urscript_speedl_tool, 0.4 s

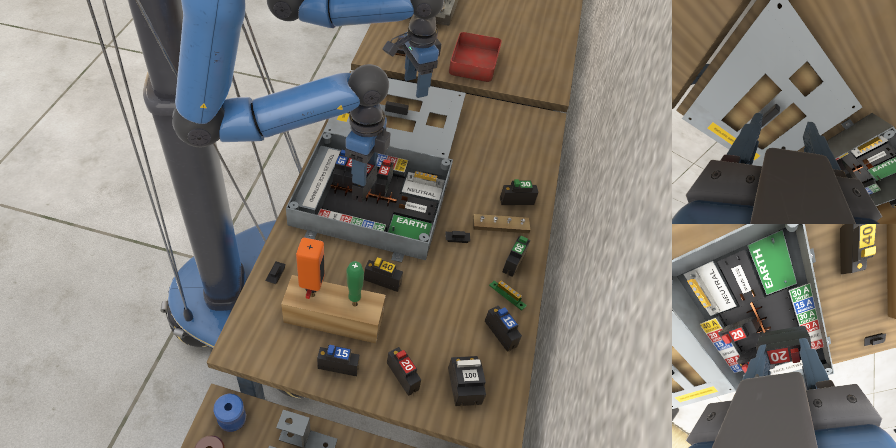R 61 955 923, 0 100 -1, -44 -1 -90, 43. L 198 978 1244, 0 100 0, 33 0 -95, 60. Base. Camera 1102, 0 78 63, 100 0 0

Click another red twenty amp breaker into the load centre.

speedl(in_tool([-0.061, -0.011, 0.000, 0.01, 0.01, -0.34]), a=5) # right
rq_move(165) # right
speedl(in_tool([0.000, 0.000, 0.000, 0.00, 0.00, 0.00]), a=5) # left
rq_move(92) # left
set_base([0.000, 0.000, 0.000])
